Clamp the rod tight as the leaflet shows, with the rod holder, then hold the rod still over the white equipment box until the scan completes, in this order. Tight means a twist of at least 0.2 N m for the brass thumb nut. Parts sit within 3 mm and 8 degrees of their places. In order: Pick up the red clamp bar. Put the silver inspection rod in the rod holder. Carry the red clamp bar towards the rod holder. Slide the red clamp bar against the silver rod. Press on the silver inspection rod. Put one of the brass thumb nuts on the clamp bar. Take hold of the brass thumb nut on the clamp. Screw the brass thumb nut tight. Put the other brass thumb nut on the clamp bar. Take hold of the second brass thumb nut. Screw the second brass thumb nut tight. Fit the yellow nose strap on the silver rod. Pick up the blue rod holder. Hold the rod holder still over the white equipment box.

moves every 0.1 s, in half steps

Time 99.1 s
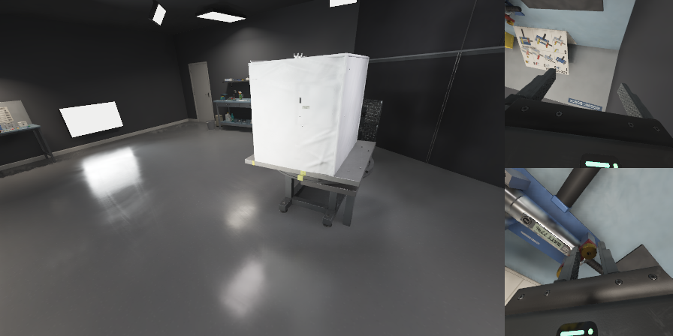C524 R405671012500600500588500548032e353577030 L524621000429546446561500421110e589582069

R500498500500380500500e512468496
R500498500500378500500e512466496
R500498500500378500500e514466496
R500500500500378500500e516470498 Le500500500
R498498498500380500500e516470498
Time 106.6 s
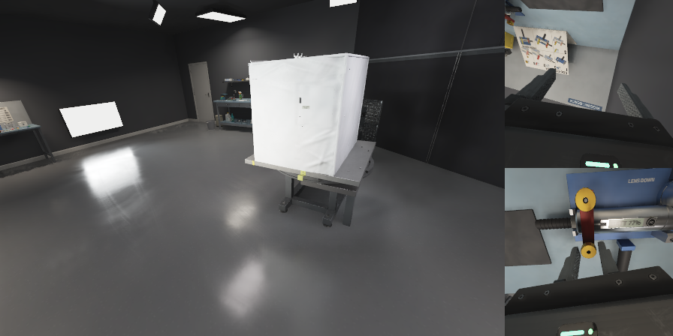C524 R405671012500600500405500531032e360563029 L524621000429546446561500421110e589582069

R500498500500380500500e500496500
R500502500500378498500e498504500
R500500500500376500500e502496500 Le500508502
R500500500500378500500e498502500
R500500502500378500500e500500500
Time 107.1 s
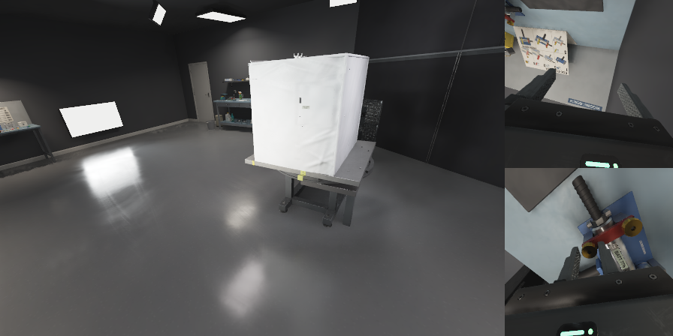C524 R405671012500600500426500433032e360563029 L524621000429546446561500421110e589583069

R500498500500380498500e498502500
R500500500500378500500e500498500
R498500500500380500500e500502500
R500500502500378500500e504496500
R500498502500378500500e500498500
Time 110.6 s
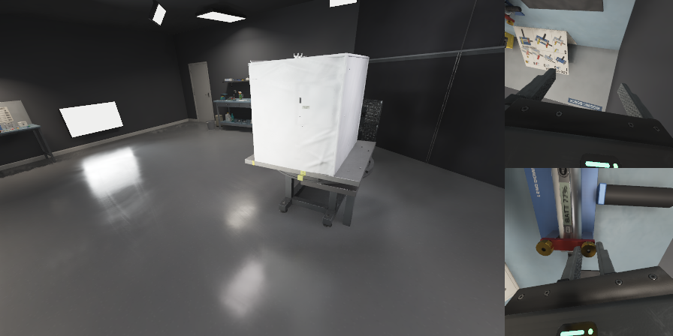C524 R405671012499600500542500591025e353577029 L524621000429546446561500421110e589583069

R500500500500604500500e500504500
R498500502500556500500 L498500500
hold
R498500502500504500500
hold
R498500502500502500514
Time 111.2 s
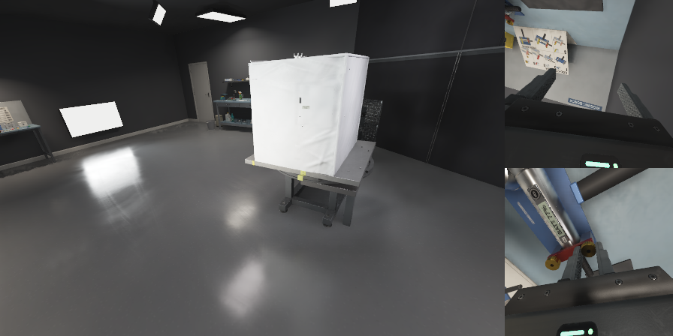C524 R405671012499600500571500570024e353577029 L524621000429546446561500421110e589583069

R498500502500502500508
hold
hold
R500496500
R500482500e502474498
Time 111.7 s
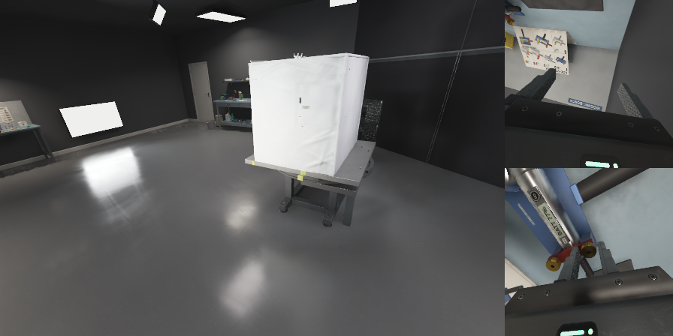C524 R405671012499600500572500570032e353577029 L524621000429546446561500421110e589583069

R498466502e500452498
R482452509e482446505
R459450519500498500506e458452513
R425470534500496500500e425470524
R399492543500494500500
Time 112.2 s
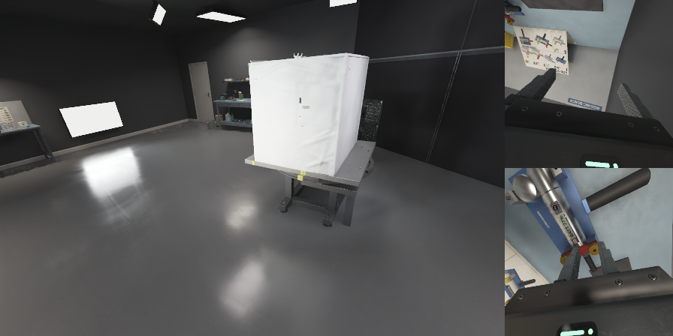C524 R397661015499600500571501571037e345566032 L524621000429545446561500421110e589582069

R382514553
R378516553500496498500
R378516555502494500500
R378516557502494500500e394502573
R378512559500494500500e398496583
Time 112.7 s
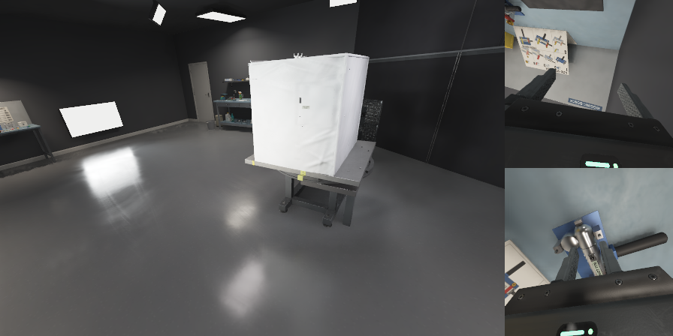C524 R367665029500600500568500574038e317567047 L524621000429546446561500421110e589582069

R376510558500494500500
R376512556500494500500
R376518556500494500500
R376520558500494502500e423508612
R374518560500494502500e431504620
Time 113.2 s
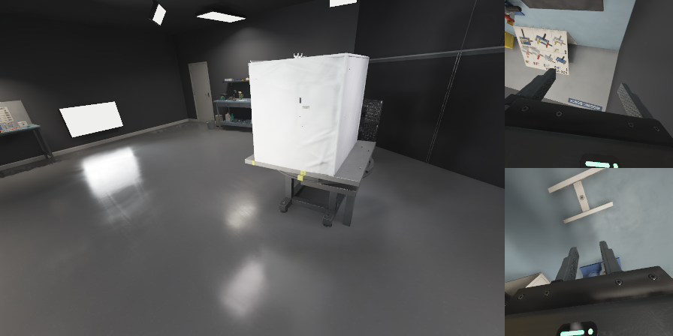C524 R336669043500600500563500577038e293569073 L524621000429546446561500421110e589583069

R378516559500494500500e443506620
R378518559500494500500e453508619
R376514556500494500500e463518619
R378512555500494502500e471520613
R388512551
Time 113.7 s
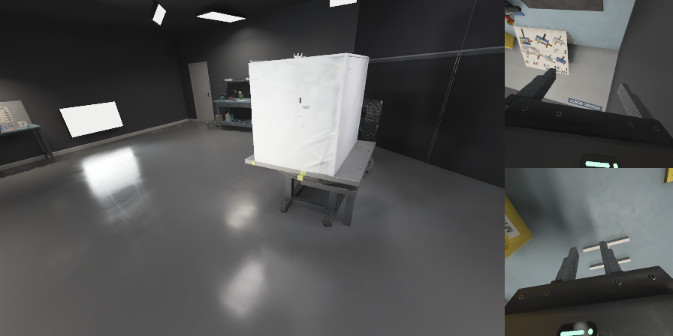C524 R305672058500600500559500581038e281572104 L524621000429546446561500421110e589582069

R405510541500496502500
R435508526
R460504515
R480502505500498500500
hold
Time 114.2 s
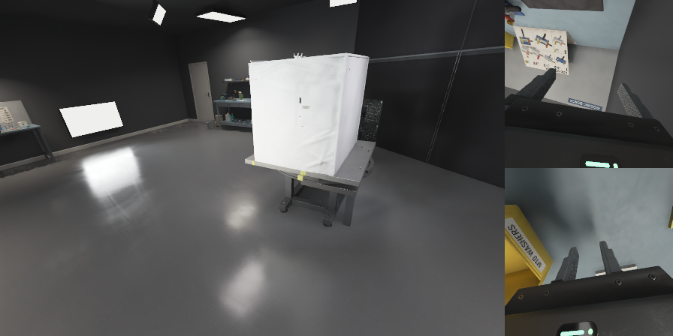C524 R289674064500600500557500582038e280573115 L524621000429546446561500421110e589582069

hold
hold
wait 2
R502498498
hold
hold
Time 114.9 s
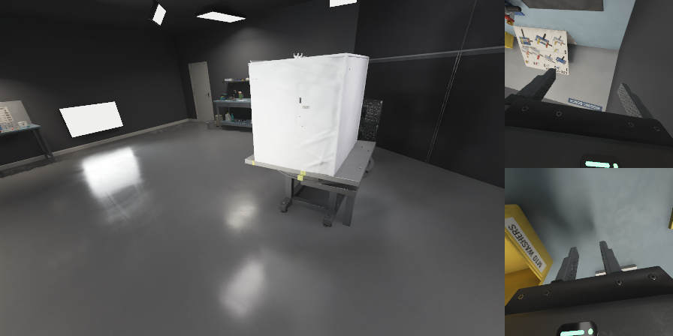C524 R290674064500600500557500582038e280573115 L524621000429546446561500421110e589582069

hold
B496500501
B486500501
B472500500
B458500500
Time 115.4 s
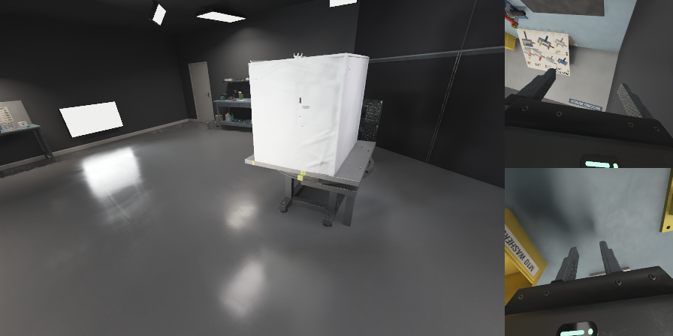C524 R292675070500600501557499582038e282573120 L526622000430546446561501421110e591582075

B448500500
R504496508 B443500500
B441500500
B444500500
B452500500
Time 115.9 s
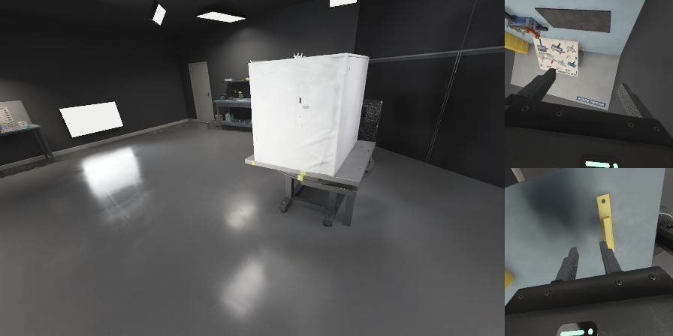C524 R304674099500600500557500582038e293573148 L539621005429545446561500421110e603582102

B464500500
L498502496500500500500 B477500500
L496504492
hold
hold
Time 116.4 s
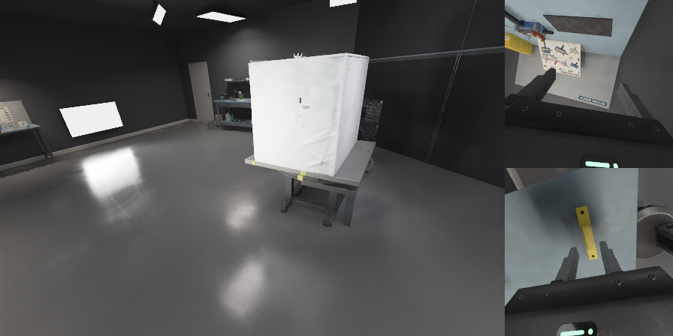C524 R307674106500600500557500582038e297573158 L541622012429545446561500421110e607582112

hold
hold
R500510506
R498526504
R496542502
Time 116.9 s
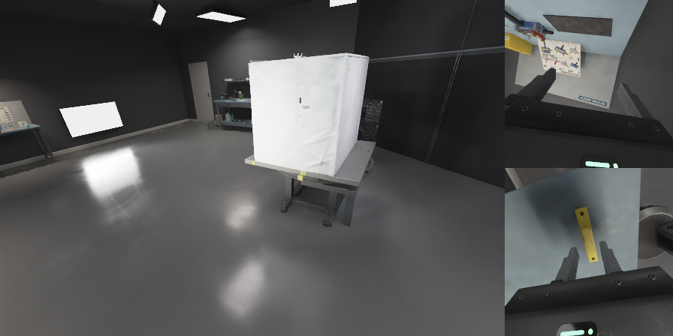C524 R307677107500600500557500582038e297574157 L542621012429545445561500421110e607582112

R496548502
R498540502
R500528502
R502514502
hold
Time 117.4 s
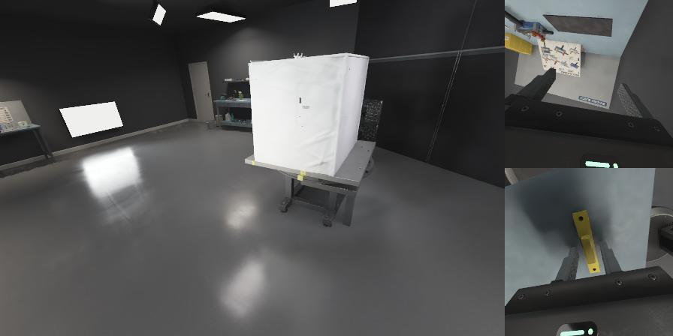C524 R307685107500600500557500582038e298578155 L541621012429545445561500421110e606582112

hold
R500500500500500500462
hold
hold
hold
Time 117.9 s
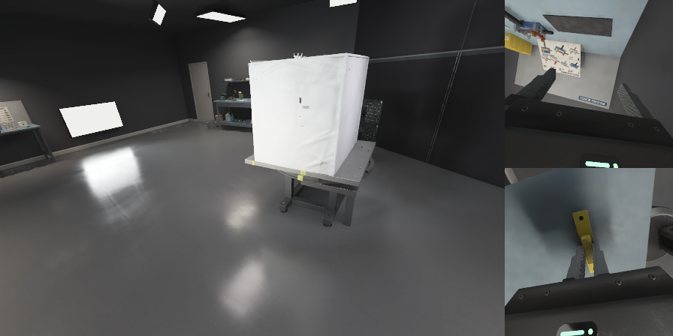C524 R307685107500600500557500582013e297578155 L541621012429545445561500421110e606582112

hold
hold
R500498500
R500488500
R500476500
R500458500
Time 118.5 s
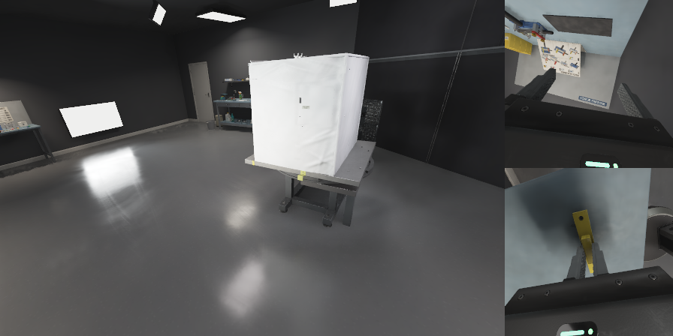C524 R307682107500600500557500582013e297577156 L541621012429545446561500421110e607582112

R500448500
R500456500
R500472500
R500486498
hold
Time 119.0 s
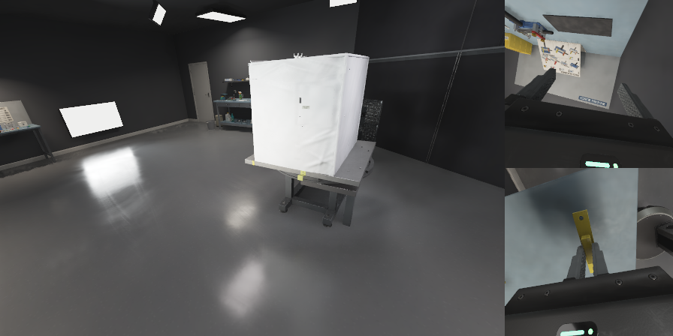C524 R307674107500600500557500582013e297574159 L541621012429545445561500421110e607582112

hold
hold
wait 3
R498500502
hold
hold
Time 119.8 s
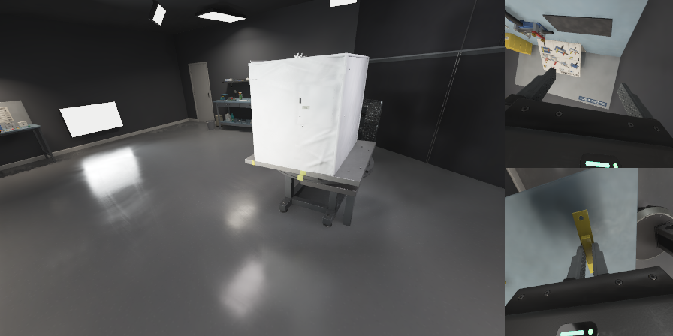C524 R307674107500600500557500582013e297574159 L541621012429545445561500421110e607582112

hold
R510498488500494500500
R521496471500486500500e503492466
R540496443500470500500e508490434
R554494420500458500500e513490408
R567490402500448500500e523492391
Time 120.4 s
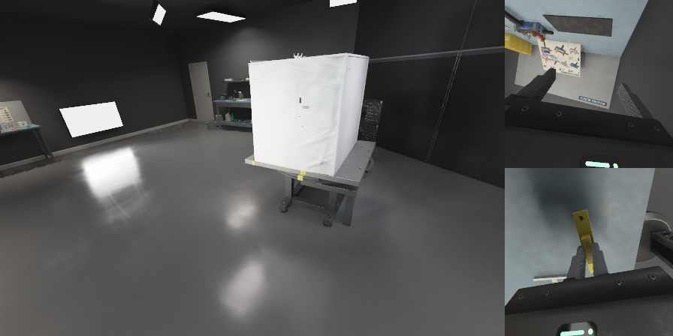C524 R314673097500600500541500591013e298573147 L541621012430545445561500421110e607583112

R573484392500446500500e531490383
R577482392500444500500e539486381
R577482394500442500500e549484383 Le500498500
R577488394498442500500e557488388
R575492396498442500500
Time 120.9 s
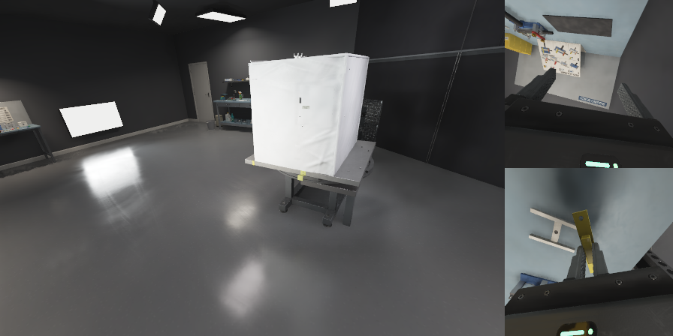C524 R332670070500600500493500600013e309570117 L541622012430545445561500421110e606582112

R577488392498442500500
R577488396500444500500
R577486394500444500500
R573484392500444500500
R571484392498444500500e604488415
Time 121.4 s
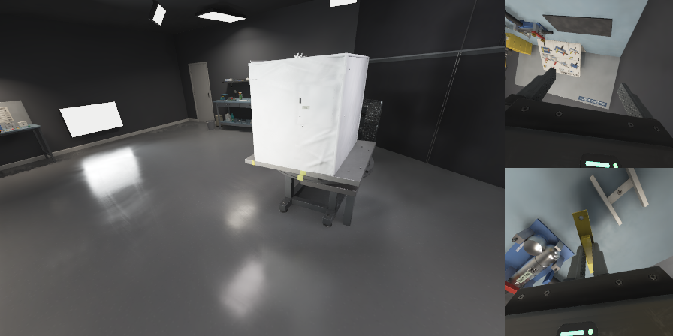C524 R351667043500600501445500584013e330568093 L541622012430545445561500421110e606582112

R571486396498446500500
R563488410498452500500
R548492429498464502500
R529504457498478502500
R515516480498488500500
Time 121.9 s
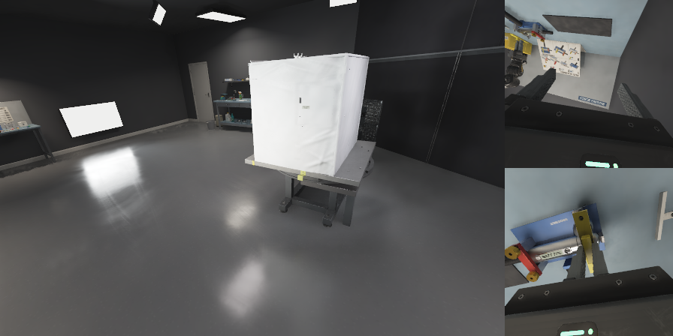C524 R366665023500600500419500559013e353568078 L542622012429545445561500421110e606582112

R504516494
hold
hold
hold
R500504500502500500500
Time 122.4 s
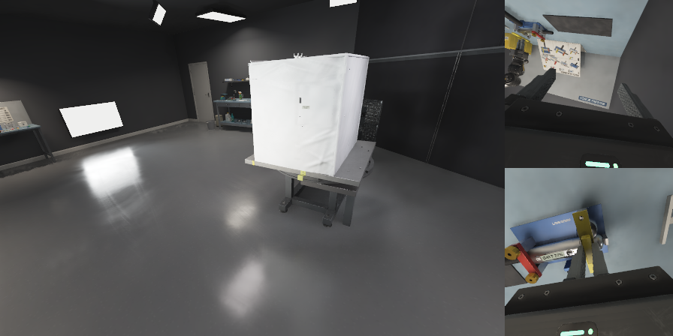C524 R366667022500600499418501557013e354570077 L541622012429545446561500421110e606582112

R498510498
R498514498
R498516500
R500518502
R500518502
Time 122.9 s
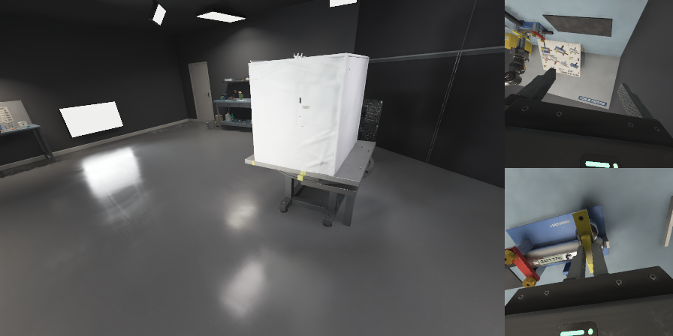C524 R366670022500600500418500557013e356572076 L541622012429545446561500421110e606582112

R500518500
R500516500
R500510500
hold
R500506500
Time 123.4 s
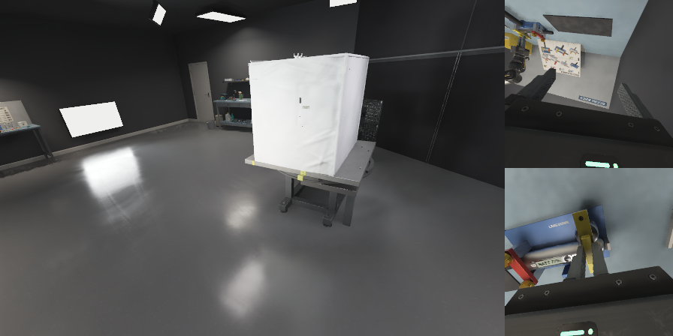C524 R366672022500600500418500557013e356574076 L542621013429545445561500421110e606582112

R500502500
R502500500
R502496498
hold
hold
hold
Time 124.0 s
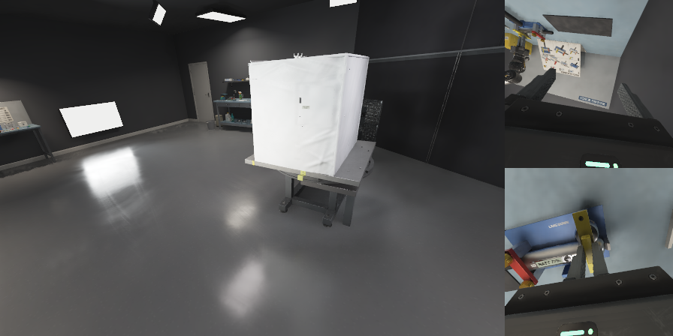C524 R366672022500600500418500557013e356574076 L541621012429545446561500421110e606582112

R502496500502500500514
R502496500502500500513
hold
R500498500500500500500
R498498500
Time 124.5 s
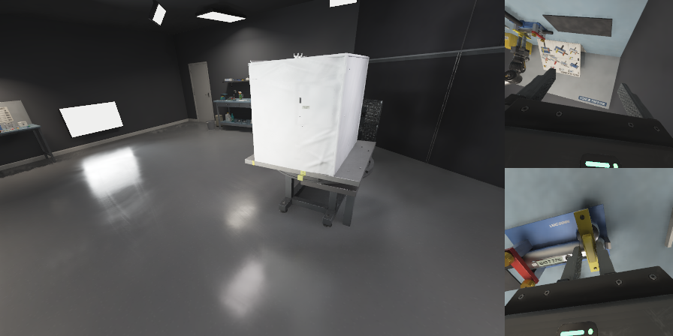C524 R367671022500600501418500557026e357574076 L542622012429545445561500421110e607582112

R498486500
R502472502498500502500
R512458504492500508500
R524454507482500513524
R542470511467500523500
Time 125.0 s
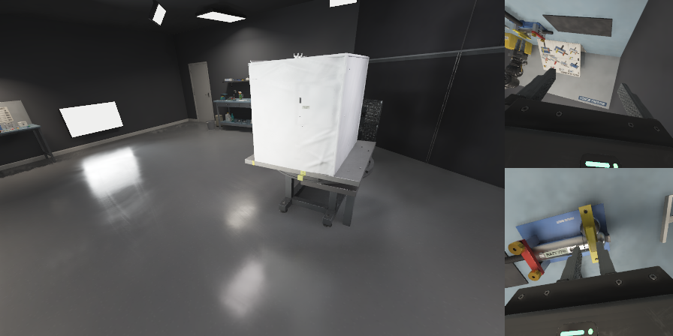C524 R369663022493599492418499557034e353567078 L541622012429545446561500421110e606582112

R556494514457500529500e500476502
R566506514451500533500
R568508514449500535500
R568506514449500535500
R564504512453500531500
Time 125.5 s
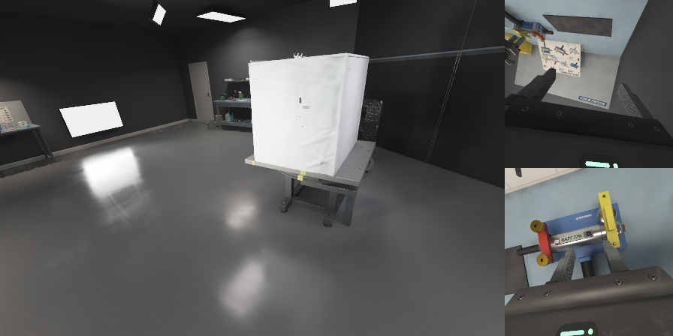C524 R386665026467581453418500557050e363566074 L542622012429545446561500421110e606582112

R550502509463498525500
R532498505475500517500
R514498502488500508500
hold
hold
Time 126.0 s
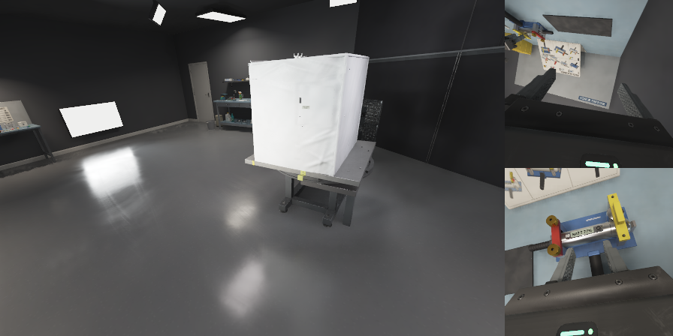C524 R392664027460570441418500557050e378571070 L541622012429545446561500421110e606582112

hold
hold
R500514500500500502500
R496530500
R492554498
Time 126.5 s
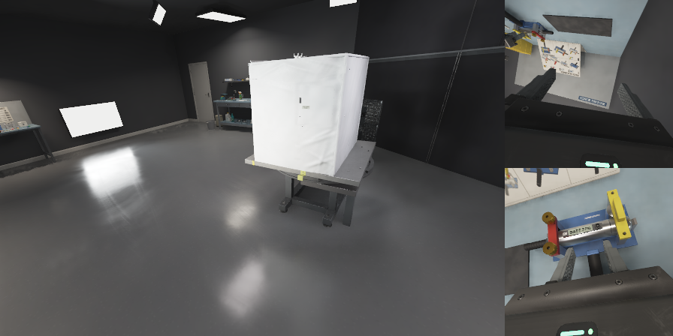C524 R391668027459569441418500557050e379574070 L542622012429545445561500421110e606582112

R490566494
R490570494e486568508
R492562494e478570511
R494548494e478558511
R496530494e486536510
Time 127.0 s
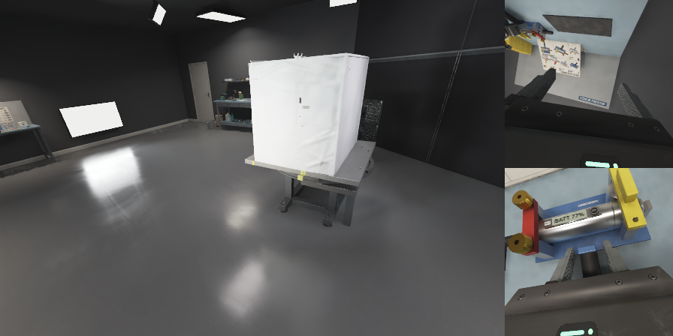C524 R389683025459569441418499557050e376589072 L541621012429545445561500421110e607583112

R498514498e492518506
hold
hold
hold
hold
R498500502500500502460
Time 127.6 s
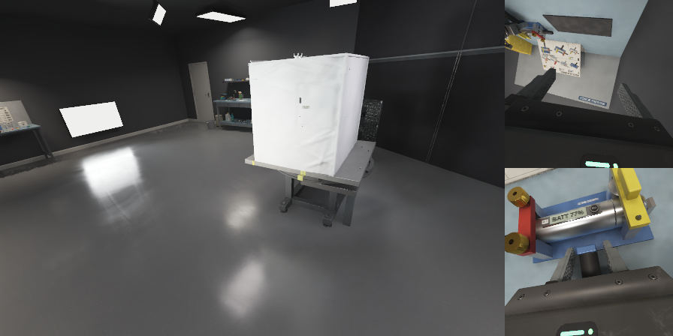C524 R389684025459570441418500557050e375591073 L541622012429545446561500421110e606582112

R498500500500500502460
R500500500498500500460
R500500500498500500460
R498502500500500500471
hold
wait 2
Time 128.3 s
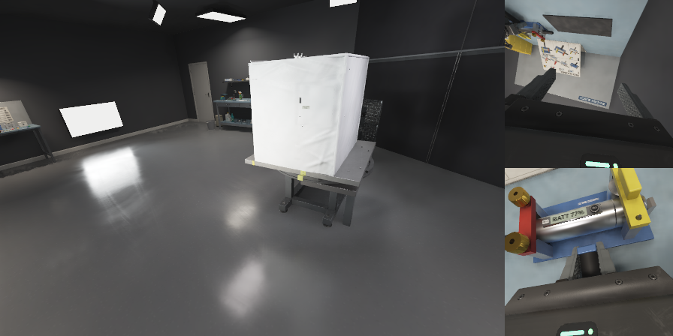C524 R389684025459570441418500557028e375591073 L542622012429545445561500421110e606582112

R498500502
R498496502
R498488502
R496476502
R496462502
